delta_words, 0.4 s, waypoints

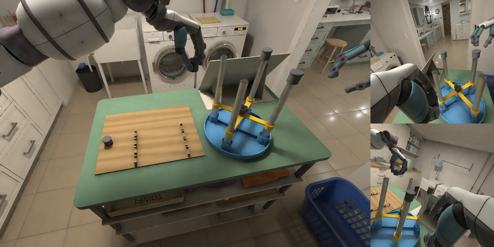R 487 276 456, -37 92 14, -49 -32 81, 40, tips 22 28 153, 30 88 154, 6 88 154. L 29 264 545, 27 94 -20, -67 4 -74, 26, tips 22 -35 153, 30 -81 154, 5 -81 154. Base. Head 6 46. Camera 617, 0 72 70, 100 0 0

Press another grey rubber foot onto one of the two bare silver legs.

R right 0 tipaway 0 open 1t500499500i500500500m500500500 L right 96 up 47 away 50 tipaway 1 cw 7 tipleft 1 close 15t502476493i500515495m501509497
